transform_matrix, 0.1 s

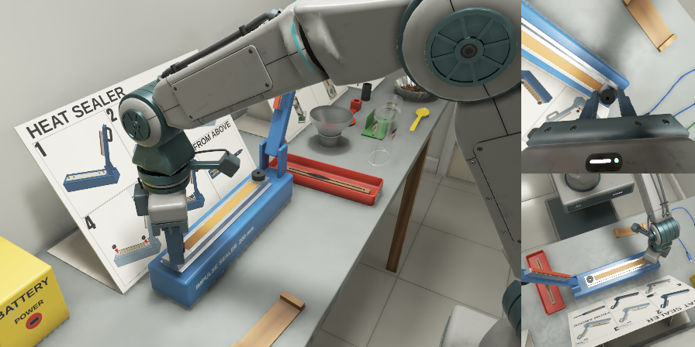R 559 105 95, 0 0 -100, -66 75 0, 34. Camera 204 443 544, 43 -71 -55, -85 -52 0
matrix: -0.748 -0.664 0.002 0.559 -0.664 0.748 0.000 0.105 -0.001 -0.001 -1.000 0.095; gripper: 0.034

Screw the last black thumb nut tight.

matrix: -0.437 -0.899 0.002 0.560 -0.899 0.437 0.000 0.105 -0.001 -0.001 -1.000 0.096; gripper: 0.039
